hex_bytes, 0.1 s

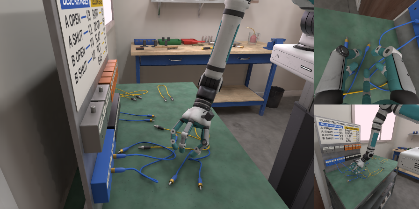R 99 439 540, -37 74 -56, -67 21 72, 50, tips 0 -33 147, 31 -10 147, 19 27 146, -19 27 146, -32 -10 147. Base. Camera 520, 0 45 90, 100 -1 0

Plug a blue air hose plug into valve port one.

8497FC8C8800800800AE1800800800800800800800800800800800800800800800800800800
